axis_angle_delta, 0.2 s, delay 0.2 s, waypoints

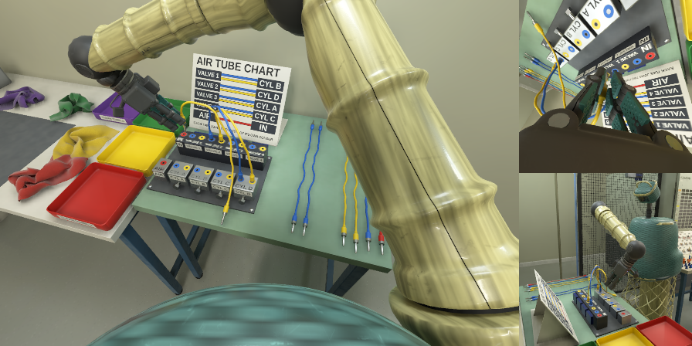R 695 259 1029, 18 -50 -85, 94 35 -1, 12. Camera 128 1 1455, 65 1 -76, 2 -100 0

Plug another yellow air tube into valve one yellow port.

position: 4.7 -1.7 -4.6; rotation: -0.25 -0.17 0.95 8.3; gripper: 0.0
